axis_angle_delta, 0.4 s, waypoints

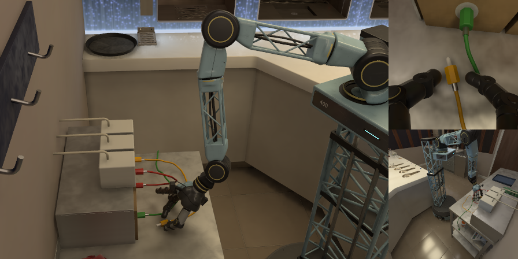R 686 -209 885, 58 -22 -78, -35 -93 0, 36, tips 0 -30 176, 30 125 157, 0 29 178, -30 124 157. Base. Camera 1281 847 2105, -45 -69 -56, -85 53 4

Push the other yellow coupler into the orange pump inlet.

position: 0.0 0.0 0.0; rotation: 0.71 -0.05 -0.70 0.1; gripper: 3.8; thumb: 0.0 0.0 0.0; index: 0.0 0.0 0.0; middle: 0.0 0.2 0.0; ring: 0.0 0.0 -0.1
base: 0.0 0.0 0.0
